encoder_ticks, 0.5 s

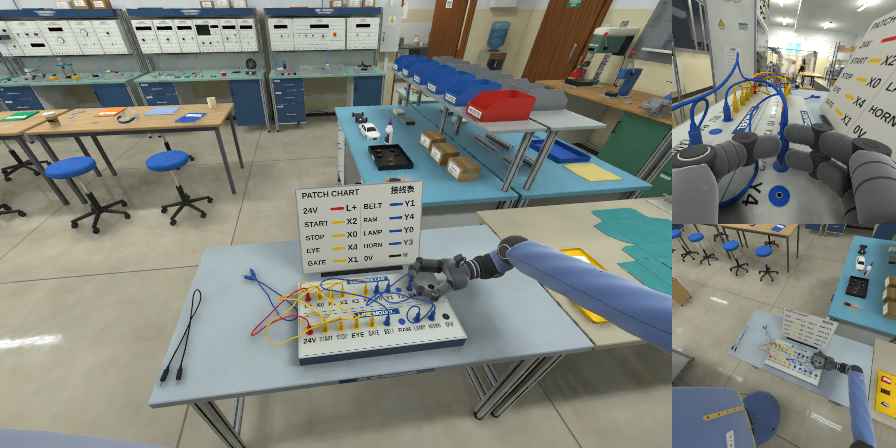R joints 72 17 -99 63 -51 71 108, 727 149 78, -64 76 -15, 76 65 3, 3, tips 0 -14 160, 15 10 161, -15 12 162. Torso joints 723. Base. Head 33 38. Camera 130 42 751, 66 43 -62, 54 -84 0
2872,2237,926,2767,1472,2860,3274,3,0,-14,160,15,10,161,-15,12,162,723,0,0,2048,2419,2481

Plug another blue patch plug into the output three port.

2869,2231,920,2755,1468,2868,3278,0,0,2,149,15,-2,153,-15,-3,153,723,0,0,2048,2418,2481
